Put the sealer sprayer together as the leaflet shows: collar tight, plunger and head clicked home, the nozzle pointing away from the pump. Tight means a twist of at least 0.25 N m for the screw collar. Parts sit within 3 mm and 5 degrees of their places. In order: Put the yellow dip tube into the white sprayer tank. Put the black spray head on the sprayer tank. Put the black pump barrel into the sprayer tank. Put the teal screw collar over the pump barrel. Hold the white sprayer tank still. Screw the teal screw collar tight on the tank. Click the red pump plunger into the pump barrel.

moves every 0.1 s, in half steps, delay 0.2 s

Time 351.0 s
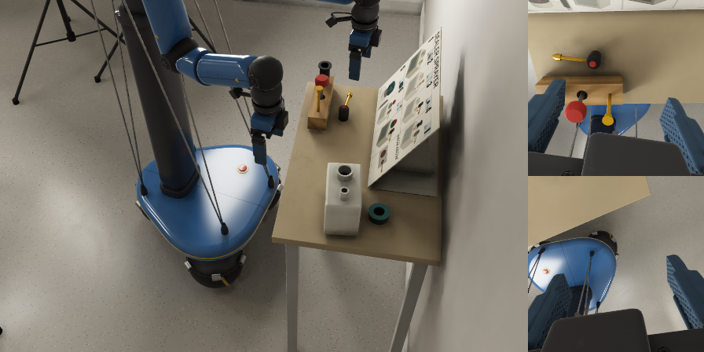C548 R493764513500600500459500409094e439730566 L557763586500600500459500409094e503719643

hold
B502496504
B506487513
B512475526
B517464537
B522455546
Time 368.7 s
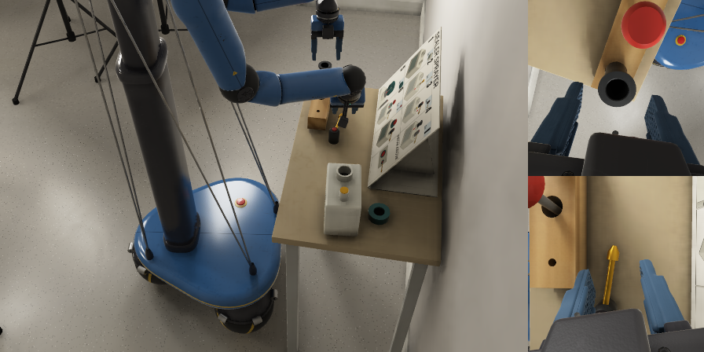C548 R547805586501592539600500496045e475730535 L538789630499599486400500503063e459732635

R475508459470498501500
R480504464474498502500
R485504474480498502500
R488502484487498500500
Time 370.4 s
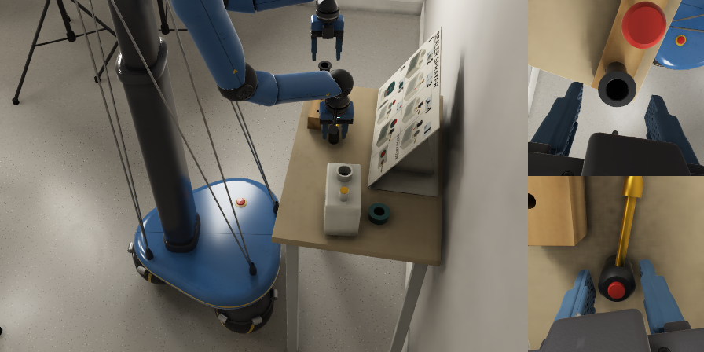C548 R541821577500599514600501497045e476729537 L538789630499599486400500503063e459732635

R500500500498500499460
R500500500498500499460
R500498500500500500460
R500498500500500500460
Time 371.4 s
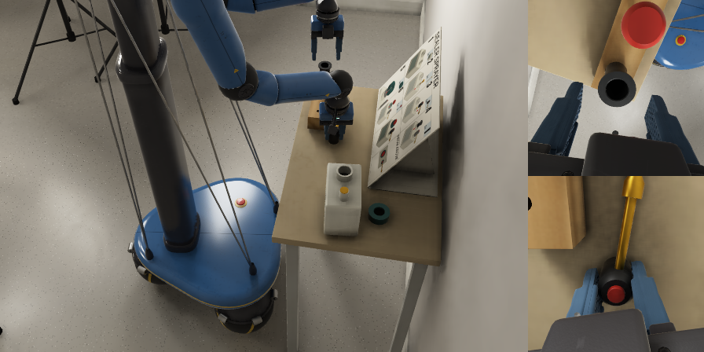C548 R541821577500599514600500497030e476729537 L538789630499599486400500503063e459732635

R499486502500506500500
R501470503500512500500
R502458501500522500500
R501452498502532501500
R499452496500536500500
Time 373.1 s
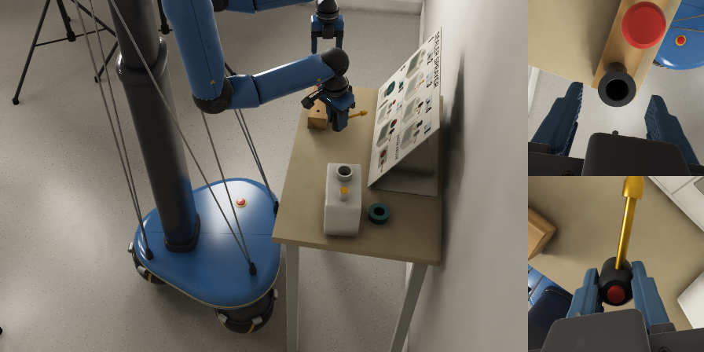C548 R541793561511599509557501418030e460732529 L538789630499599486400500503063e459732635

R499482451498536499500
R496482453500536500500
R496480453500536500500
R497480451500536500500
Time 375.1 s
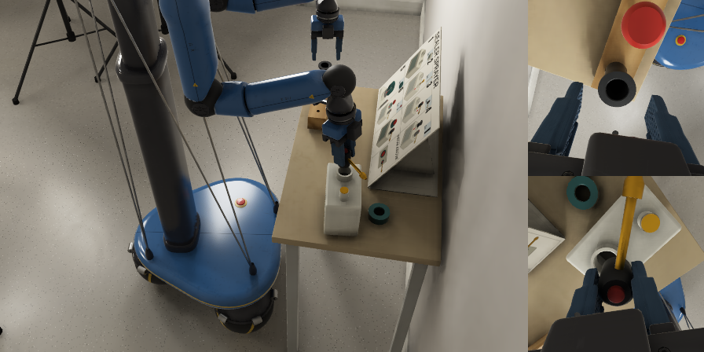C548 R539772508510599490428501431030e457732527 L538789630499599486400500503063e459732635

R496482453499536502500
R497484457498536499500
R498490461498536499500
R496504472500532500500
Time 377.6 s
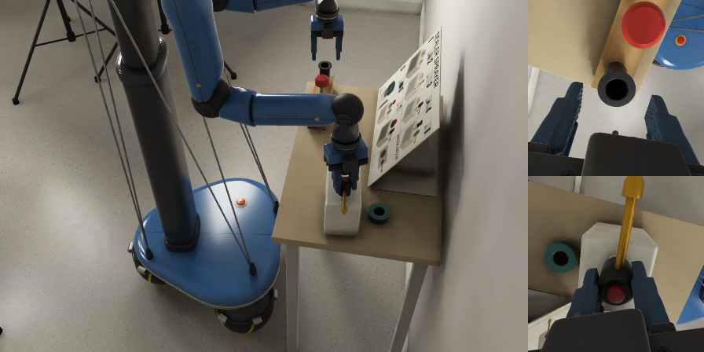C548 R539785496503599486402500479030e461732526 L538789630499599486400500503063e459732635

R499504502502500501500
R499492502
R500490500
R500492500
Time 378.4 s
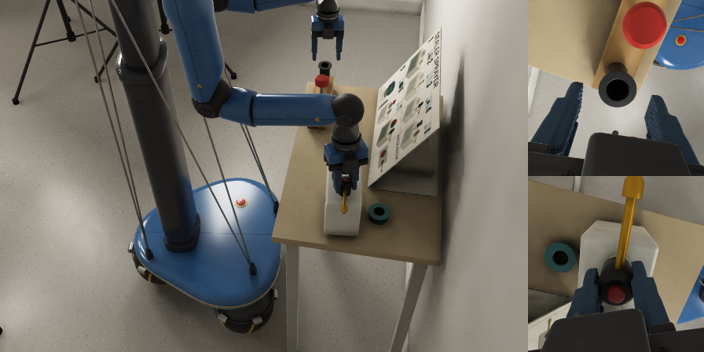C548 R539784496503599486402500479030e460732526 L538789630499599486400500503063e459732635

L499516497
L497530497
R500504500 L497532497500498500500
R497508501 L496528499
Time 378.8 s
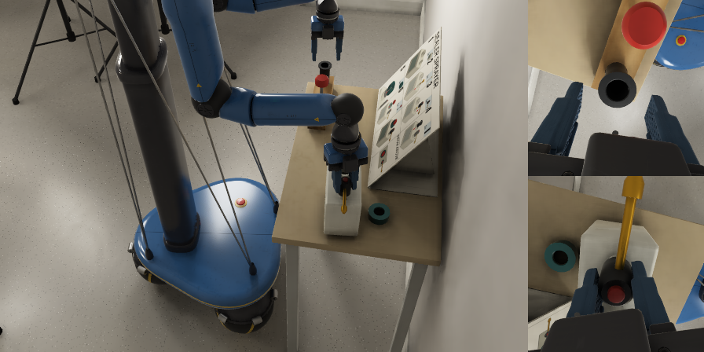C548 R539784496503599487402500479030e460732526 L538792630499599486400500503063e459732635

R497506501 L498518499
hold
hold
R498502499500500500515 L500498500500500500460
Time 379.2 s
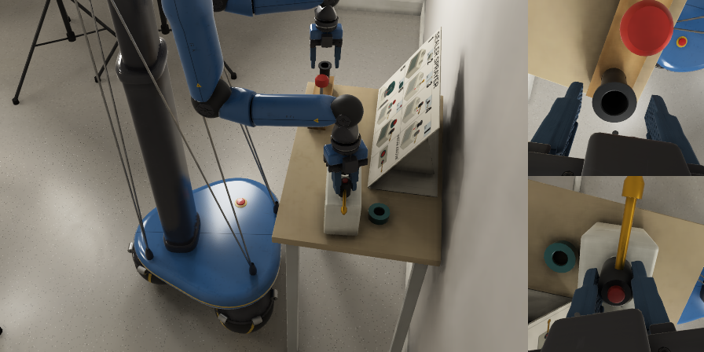C548 R539785496503599486402501479030e460732526 L538796629499599486400500502063e459732635

R498502499500500500514 L500498500500500500460
L500500500500500500460
hold
R500502500 L500500500500500500460
L500498500500500500460
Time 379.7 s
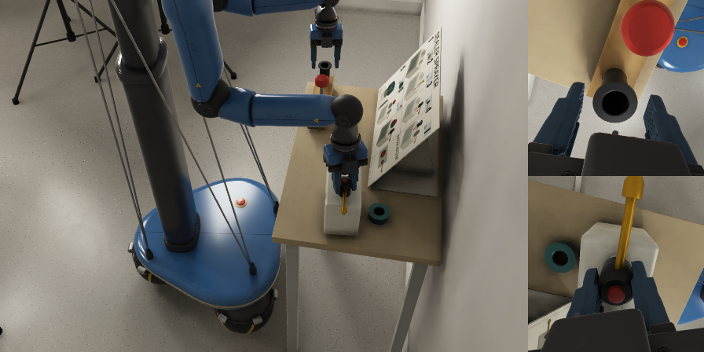C548 R539785496503599486402501479045e460732526 L538796630499599486400500502041e459732635

hold
hold
hold
hold
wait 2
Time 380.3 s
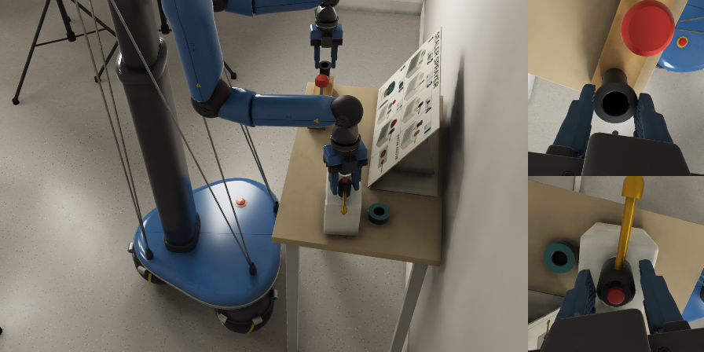C548 R539785496503599486402501479044e460732526 L538796629499599486400500502040e459732635

hold
L498500499
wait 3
R500478500 L500476500
R500456500 L502454501
R500446500496492499500 L504440495
R498444499492484499500 L510434482503498499500
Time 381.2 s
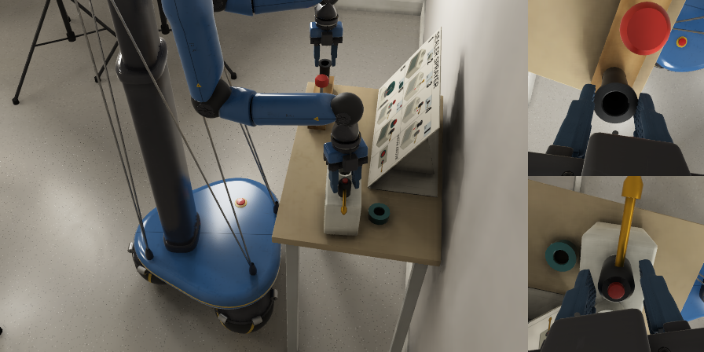C548 R539780496504599486402501479044e461732526 L538791629500599486400500502040e458732635

R494458500490476499500 L525442453506492495500
R489476503489472496463 L539456424508486494500
R479498508487468496500 L543462411508484496500
R471514512487468494500 L544464409508484496500
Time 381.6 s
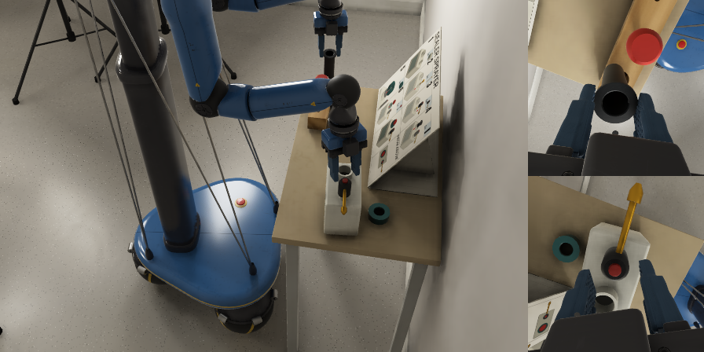C548 R538771497508598480407500463044e457732527 L543779620503600491400502496040e463732635

R465520516488468492500 L541464410508484494500
R463520518488468492500 L541464412508484494500
R465520516490468493500 L539464412508484496500
R467520517490468491500 L537466409508486496500
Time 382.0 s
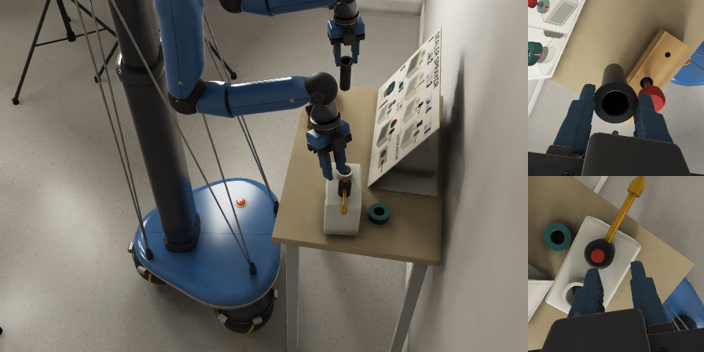C548 R530775500519595474419500441015e442731530 L552771600507600498402507484040e476731630

R467522517490468491500 L530470405505488497500
R467520519490468491500 L519472401503488499500
R466520521491468489500 L505470399500490500500
R466520523494468487500 L491470396496494501500
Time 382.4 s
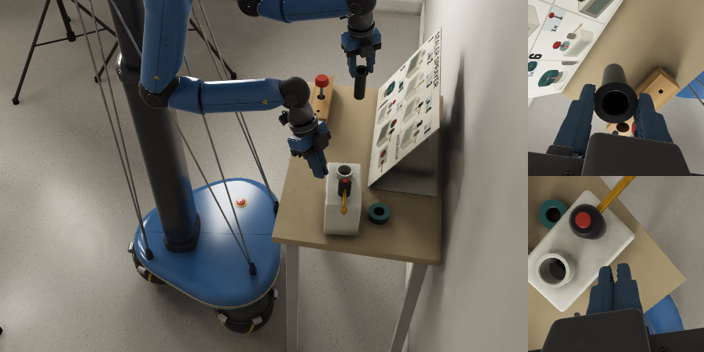C548 R523780504532591473436500423005e426727532 L559764579509600504404510474040e489727618

R466520521494468487500 L478472397491496501500
R466518521494468487500 L472476397487498502500
R468518521495470488500 L470478396486500504500
R471516518495474488500 L468478397486500504500
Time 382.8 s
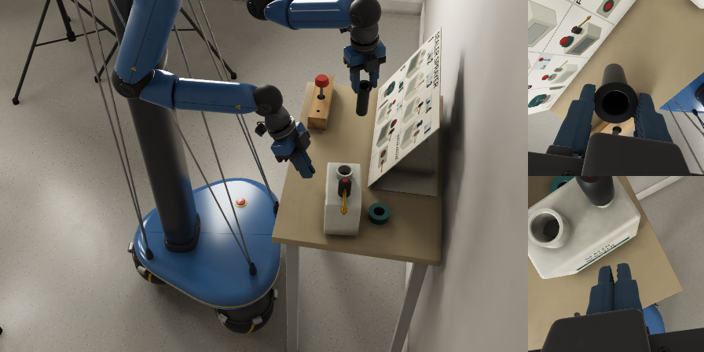C548 R516784508546586478457500410005e411720536 L555758556508600499405507470040e494722607

R479512514497480491500 L468478404486500504500
R484508510497486495500 L470482411488500505500
R492504504499492497500 L478486432491500503500
R499500502501498498500 L485490455493500502500
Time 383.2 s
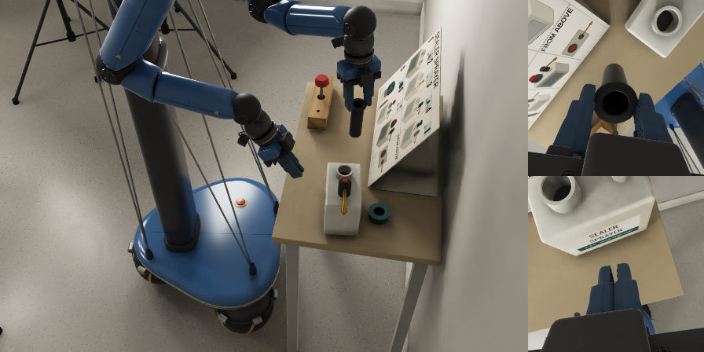C548 R511787511555582484472500404005e405715541 L548754534505599490405501469040e495718598

R499500502 L492494479
hold
L502498501
hold
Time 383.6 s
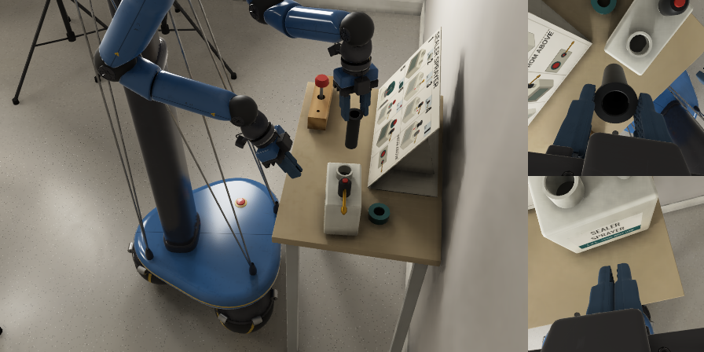C548 R510787511556582484473500404005e405715542 L546753528504599487405500469040e495716595

L499500497
L492506481
L487510462
L483514448
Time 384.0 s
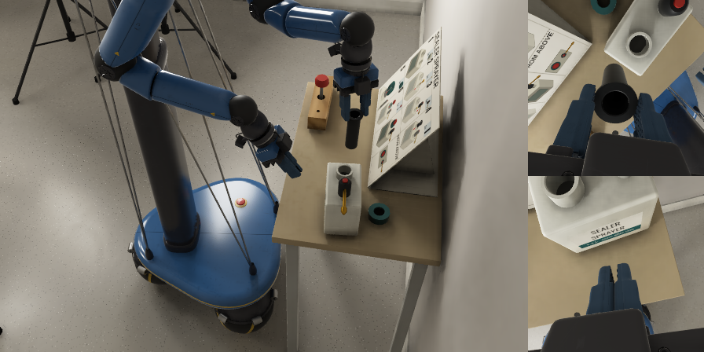C548 R510787512555582484473500404005e405715542 L546753526504599487405499469040e495716594

L482518446
L487520462
L493522481498500499500
L498524493
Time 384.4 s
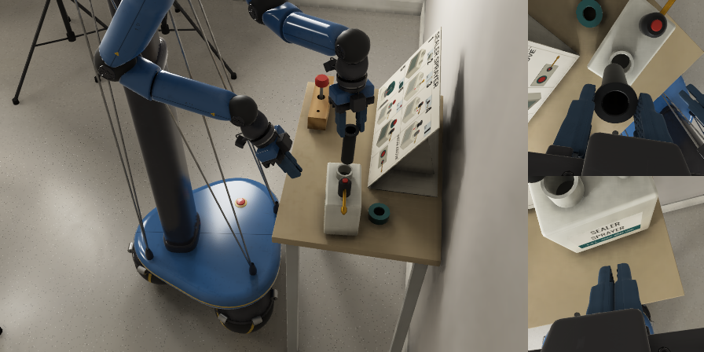C548 R510787511555582484473500404005e405715542 L542757516504599487405500469040e495712588

L500528500
L500542500
L500560500
L500572500
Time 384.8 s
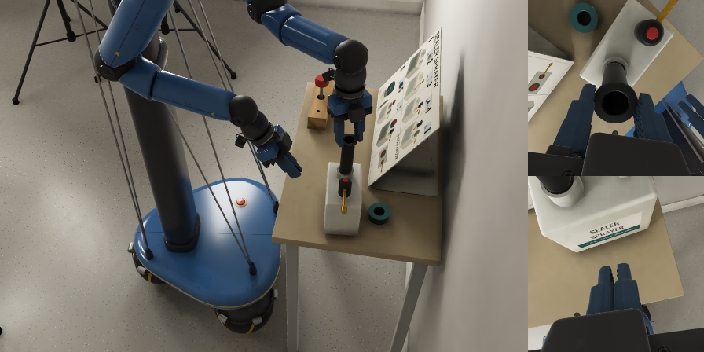C548 R510787512555582484473500404005e405715542 L542766515504599487405499469040e495712588

L500578500
L499568502
L499552502
L499536502
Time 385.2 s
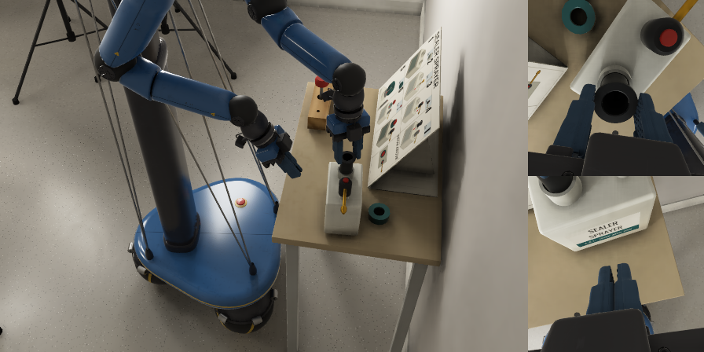C548 R510787511555582484473500404005e405715542 L542782515504599487405500469040e495712588

L500526500
L500514500
hold
hold
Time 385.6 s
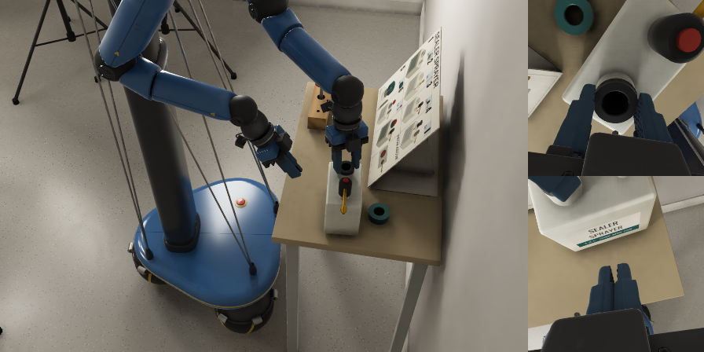C548 R510787512555582484473500404005e405715542 L542787515504599487405500469040e496711587

L498498499500500500514
hold
hold
hold
L500496500
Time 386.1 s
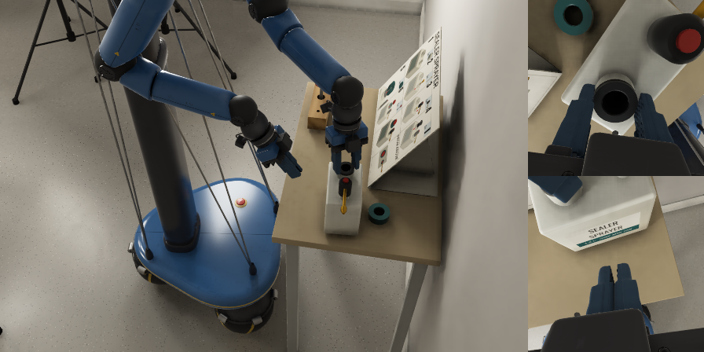C548 R510787512555582484473500404005e405715542 L542787515504599486405500469054e496711587

L501478503500502500500
L501460511500506500522
L503460543502514501500
L507470582504522501500
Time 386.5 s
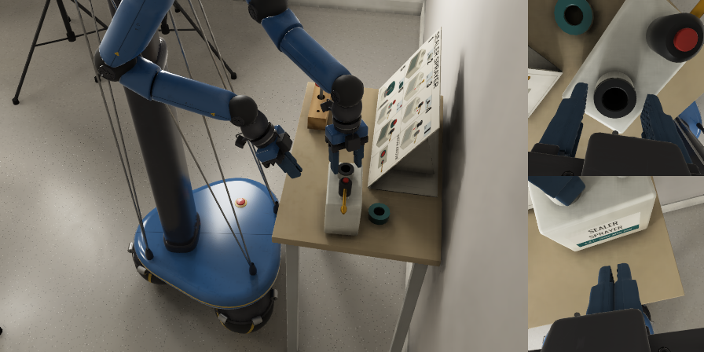C548 R510787511555582484473500404005e405715542 L542784515504599486404500471061e495713589

L511484602504524501500
L513496609502522501500
L515502610502522501500
L517504606504522501500
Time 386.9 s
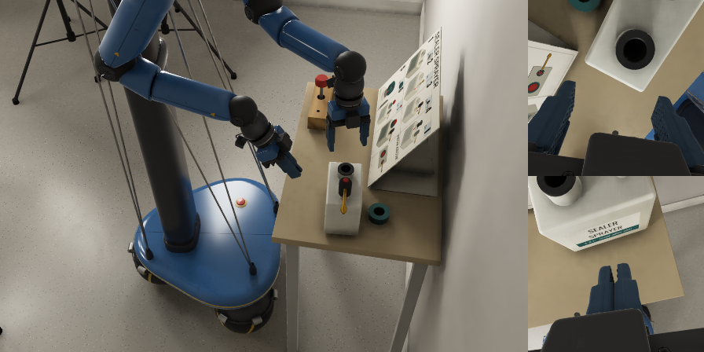C548 R510787512556582484473500404005e405715543 L544778536501599488401500488076e491722603

L515504605504522499500
L512506607504522499500
L513506609504520499500
L515504612504520499500
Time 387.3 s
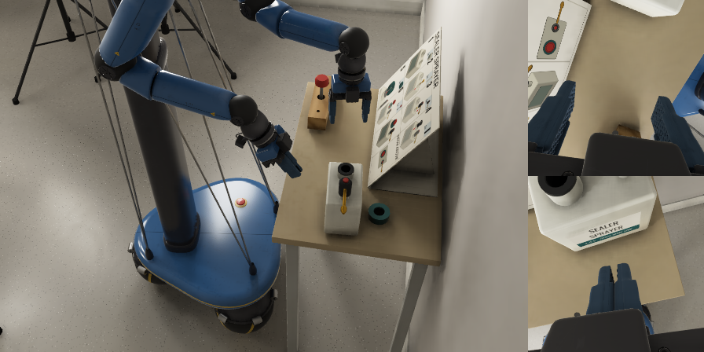C548 R510787512555582484473500404005e405715542 L547779559499599489400500505076e486727616

L515502610504522501500
L514500607504522501500
L513502605503522499500
L514504607503522499500
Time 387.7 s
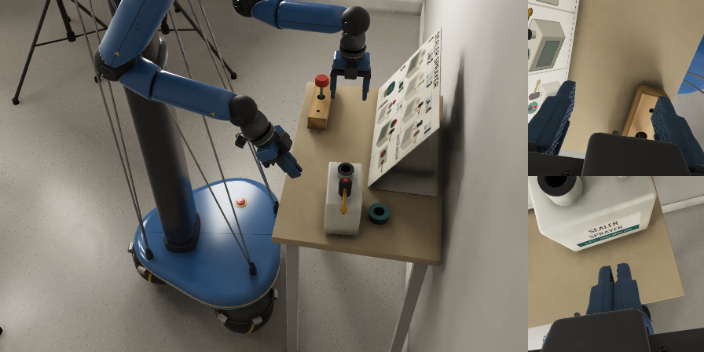C548 R510787512556582484473500404005e405715542 L550779580498600491402500519076e482730625

L515504610504522499500
L513506609504520499500
L515506605504520499500
L517504604505522497500
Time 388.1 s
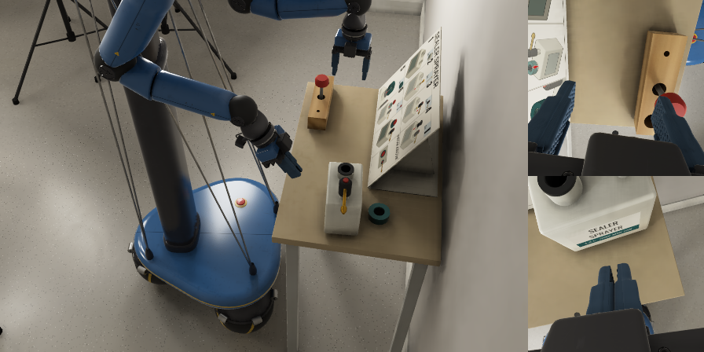C548 R510787512556582484473500404005e405715542 L553780604497600493406500535076e478731631

L517504606503522497500
L515504610503522499500
L513504609504522499500
L514504607504522499500
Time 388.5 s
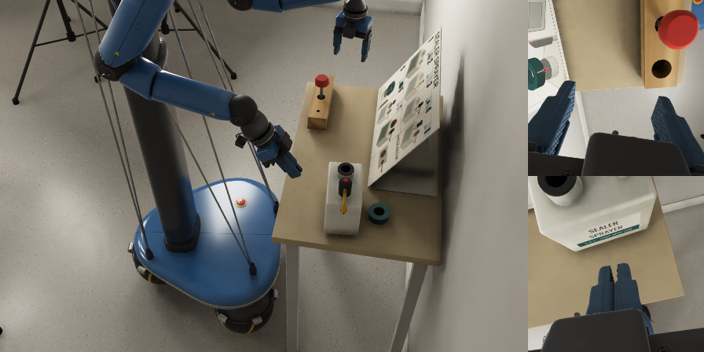C548 R510787512555582484473500404005e405715542 L556781627498600495413500550076e479731635

L514504607503520497500
L515504610503520497500
L515504610504522499500
L517502606504522499500
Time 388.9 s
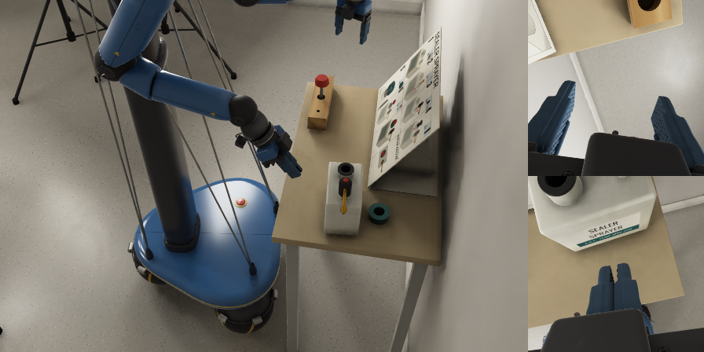C548 R510787512555582484473500404005e405715542 L559782651498600497422501563076e482730639

L515500599503520497500
L511500592503518497500
L509500572503514499500
L506498548502510501500
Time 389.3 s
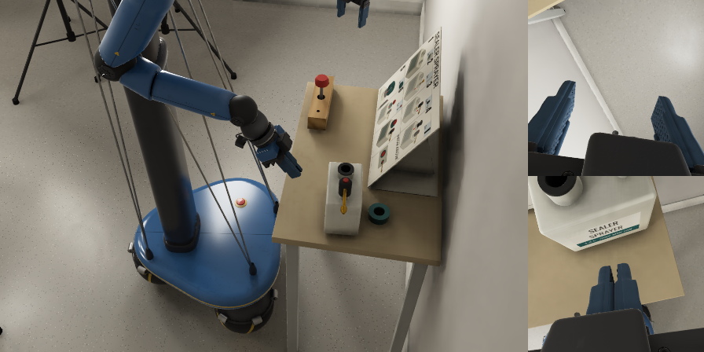C548 R510787512555582484473500404005e405715542 L562782674499600499434500575076e489728646

L503498524
L502498507501502498500
hold
hold
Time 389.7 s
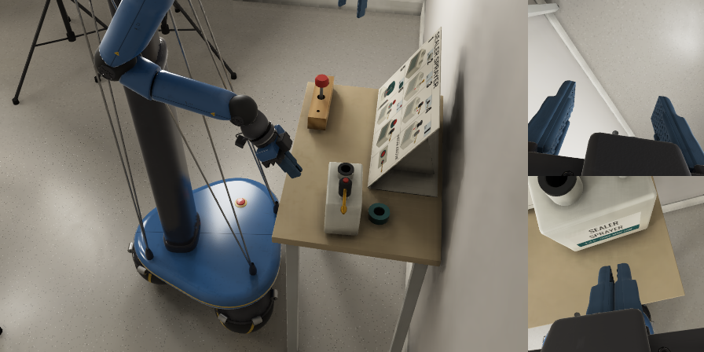C548 R510787512555582484473500404005e405715542 L563782683499600500438500579076e491727648

L500500500
B500497495
B499490484
R501500498 B499482472
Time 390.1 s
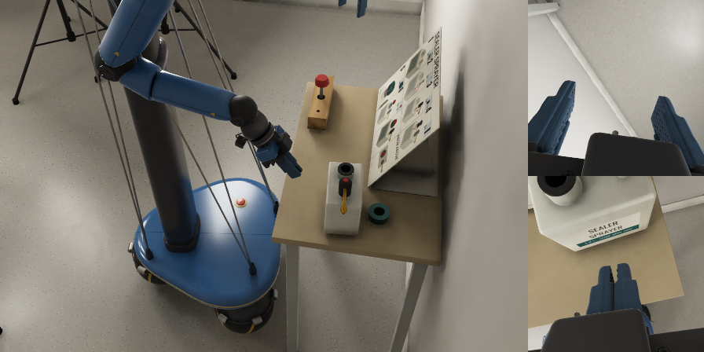C548 R510787511555582484472500404005e404715542 L564782682500600500439500579076e491727648

B499475462
B499468453
B498462444
B497458437
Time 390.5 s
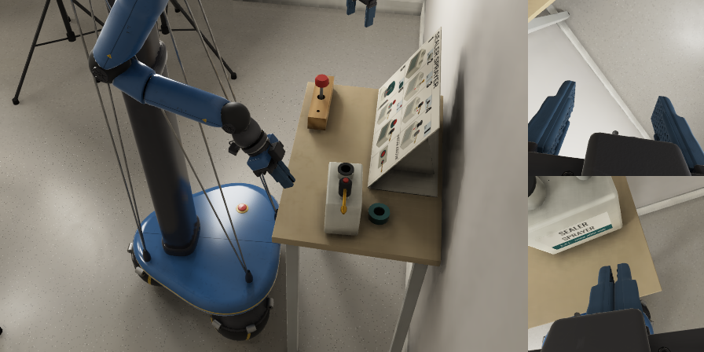C548 R502787497554582479464500407005e399715536 L571782662500600499447501585076e497727631

B496455431
B496452426
B496450424
B496450423
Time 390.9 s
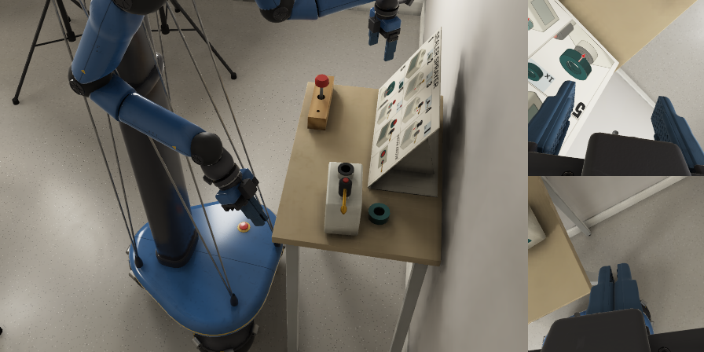C548 R477787463547582467443500418005e386715526 L582782607500600500467500595076e502727598

B496451424
B496452426
B496455432
B497460438
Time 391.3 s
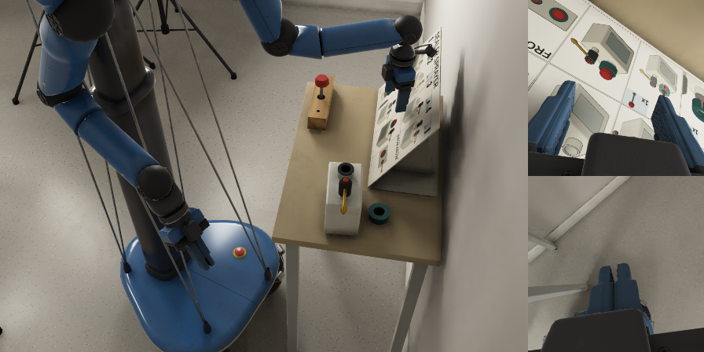C548 R448787438540582458427500431005e370715518 L580782558500600500488500599076e500727562

B498465445
B499470455
B499476464
B499484475
